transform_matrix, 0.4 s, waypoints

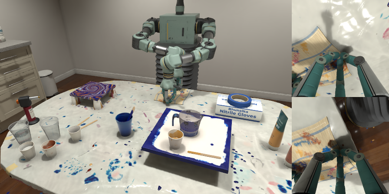R 431 99 766, 0 0 -100, -52 85 0, 3, tips 0 -10 147, 8 4 147, -8 4 147. L 618 100 767, 0 0 -100, 100 2 0, 3, tips 0 8 148, 9 -6 148, -8 -6 148. Camera 1600 403 1336, -80 -37 -47, -39 92 -4
right matrix: -0.854 -0.520 -0.004 0.431 -0.520 0.854 -0.002 0.099 0.005 0.001 -1.000 0.766; gripper: 0.003; thumb: 0.000 -0.010 0.147; index: 0.008 0.004 0.147; middle: -0.008 0.004 0.147
left matrix: -0.020 1.000 0.004 0.618 1.000 0.020 -0.002 0.100 -0.002 0.004 -1.000 0.767; gripper: 0.003; thumb: 0.000 0.008 0.148; index: 0.009 -0.006 0.148; middle: -0.008 -0.006 0.148

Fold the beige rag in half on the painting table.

right matrix: -0.855 -0.519 -0.008 0.431 -0.519 0.855 -0.005 0.099 0.010 0.000 -1.000 0.796; gripper: 0.028; thumb: 0.000 0.016 0.131; index: -0.023 -0.013 0.121; middle: 0.021 -0.012 0.122
left matrix: -0.020 1.000 -0.003 0.618 1.000 0.020 0.004 0.100 0.004 -0.003 -1.000 0.797; gripper: 0.032; thumb: 0.000 -0.019 0.130; index: -0.022 0.013 0.122; middle: 0.024 0.014 0.121
